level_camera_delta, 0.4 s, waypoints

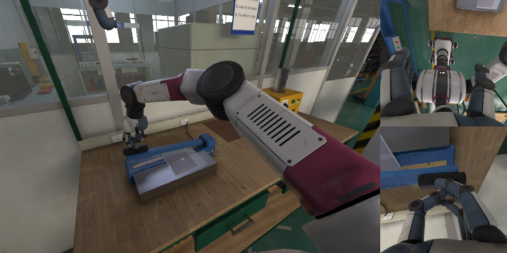R -235 376 553, -23 96 17, -87 -12 -48, 0, tips 0 -1 140, 23 -7 141, 0 9 147, -23 -7 141. L -168 -29 194, 0 100 0, 87 0 48, 126, tips 0 76 145, 23 -74 147, 0 -74 147, -23 -74 147. Camera 557, 0 48 88, 100 0 0

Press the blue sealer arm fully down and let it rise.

R495523497504500494500t500492502i500510505m500497499r500510505 L500500500
